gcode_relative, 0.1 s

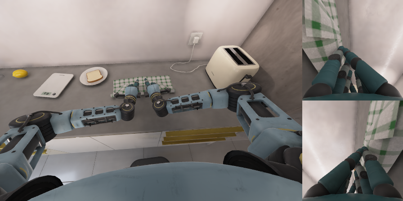R 565 -48 90, 97 15 -19, -19 -4 -98, 0, tips 18 19 129, 19 29 141, -19 10 140, -19 -12 140. L 565 44 88, 97 -14 -19, 19 -3 98, 0, tips 18 -18 130, 19 -28 141, -19 -12 140, -19 10 139. Base. Camera 124 -8 540, 56 -6 -83, -11 -99 0

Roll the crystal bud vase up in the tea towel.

T1 G91 G1 X3.4 Y0.0 Z-0.8
T1 M100 (index) 0.0 -2.0 -1.0
T2 G91 G1 X3.5 Y0.1 Z-0.1
T2 M100 (index) 0.0 2.4 -1.0
